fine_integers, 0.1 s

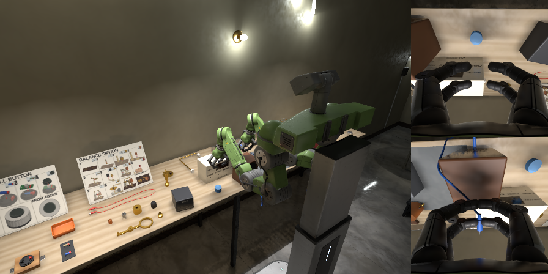R 543 -58 240, 26 0 -97, 0 100 0, 0, tips 18 -6 129, 18 3 129, -18 10 129, -18 -10 129. L 525 174 209, 26 0 -97, 1 100 0, 26, tips 19 21 131, 18 -21 131, -18 -21 131, -18 21 131. Base. Camera -569 940 1085, 76 -47 -45, -53 -85 -1
54282,-5801,24014,4,28765,11,0,1818,-628,12909,1842,346,12932,-1842,975,12908,-1842,-991,12870,52455,17357,20905,125,28832,7,2596,1894,2096,13087,1842,-2100,13064,-1842,-2124,13079,-1842,2113,13054,0,0,0

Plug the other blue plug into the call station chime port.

54270,-5710,24029,-11,28747,19,0,1824,576,12084,1842,-1551,11521,-1842,-888,11689,-1842,748,11738,52443,17439,20892,124,28830,-2,2570,1892,2023,13068,1842,-2027,13055,-1842,-2126,13087,-1842,2114,13060,333,718,4
